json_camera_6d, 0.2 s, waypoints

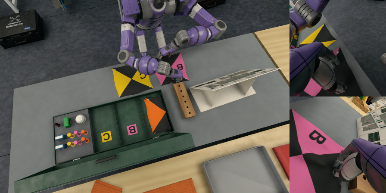R 214 -129 1136, 3 38 93, 98 -19 5, 1, tips 16 42 122, 21 56 124, 4 59 124, -13 54 122. L 149 -296 1191, 5 37 93, 98 -22 4, 49, tips 15 -15 124, 21 -79 125, 4 -78 125, -12 -78 122. Base. Camera 1022, -2 -38 -93
{"right": {"position": [0.214, -0.129, 1.136], "rotation": [-0.197, -0.907, 0.373, 0.980, -0.194, 0.048], "gripper": 0.001, "thumb": [0.016, 0.042, 0.122], "index": [0.021, 0.056, 0.124], "middle": [0.004, 0.059, 0.124], "ring": [-0.013, 0.054, 0.122]}, "left": {"position": [0.149, -0.296, 1.191], "rotation": [-0.216, -0.903, 0.372, 0.975, -0.218, 0.036], "gripper": 0.049, "thumb": [0.015, -0.015, 0.124], "index": [0.021, -0.079, 0.125], "middle": [0.004, -0.078, 0.125], "ring": [-0.012, -0.078, 0.122]}, "base": [0.000, 0.000, 0.000]}

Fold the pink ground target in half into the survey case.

{"right": {"position": [0.214, -0.129, 1.136], "rotation": [-0.197, -0.907, 0.373, 0.980, -0.193, 0.048], "gripper": 0.000, "thumb": [0.016, 0.043, 0.122], "index": [0.021, 0.055, 0.124], "middle": [0.004, 0.059, 0.125], "ring": [-0.013, 0.055, 0.122]}, "left": {"position": [0.162, -0.298, 1.196], "rotation": [-0.217, -0.903, 0.370, 0.976, -0.207, 0.068], "gripper": 0.044, "thumb": [0.015, -0.019, 0.124], "index": [0.021, -0.076, 0.125], "middle": [0.004, -0.077, 0.125], "ring": [-0.012, -0.078, 0.122]}, "base": [0.000, 0.000, 0.000]}
